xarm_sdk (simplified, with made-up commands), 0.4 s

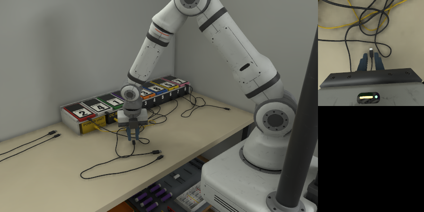R 512 196 33, 15 -9 -98, -51 -86 0, 19. Base. Camera -250 708 600, 69 -58 -43, -65 -76 0
arm.set_servo_cartesian([511.9, 196.3, 32.6, 179.9, -10.0, -30.7])
arm.set_gripper_position(146)
base.move(0.0, 0.0, 0.0)

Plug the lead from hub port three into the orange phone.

arm.set_servo_cartesian([511.4, 195.4, 21.2, 179.9, -10.0, -30.7])
